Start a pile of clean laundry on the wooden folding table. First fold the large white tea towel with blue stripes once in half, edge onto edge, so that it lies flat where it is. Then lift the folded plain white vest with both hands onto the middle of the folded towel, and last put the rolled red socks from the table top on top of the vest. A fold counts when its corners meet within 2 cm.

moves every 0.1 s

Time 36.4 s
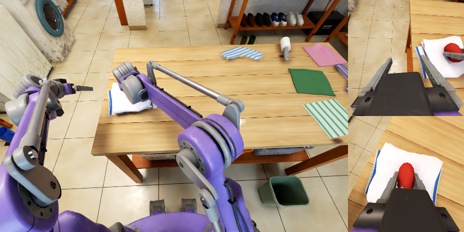C557 R442654390481587546593500538042e514572281 L393638375504575565599486509080e445556254

hold
hold
hold
hold
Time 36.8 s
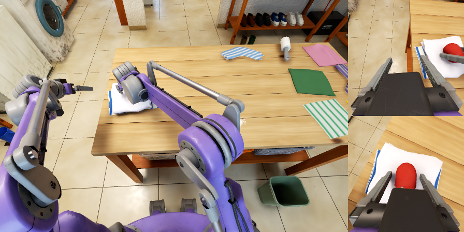C557 R442654390481586546593500538080e514572281 L393638375504575565599486509080e445556254

hold
hold
R501493497
R503481492
R504471489
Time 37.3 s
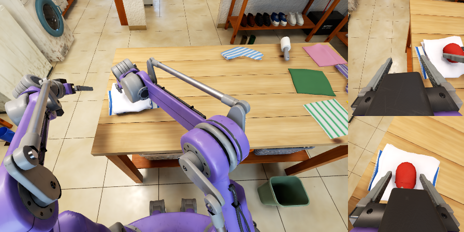C557 R443649388481587546593500538080e515570279 L393638375504575565599486509080e445556254

R504468488
R504464489
R504458490
R505454491
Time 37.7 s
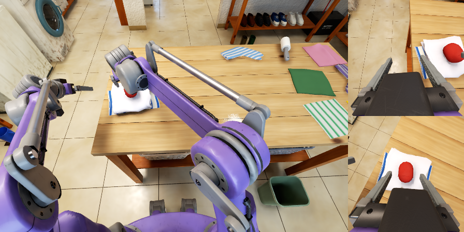C557 R445632383481587546593500538080e519565273 L393638375504575565599486509080e445556254

R505452491
R503463493
R501482497
hold
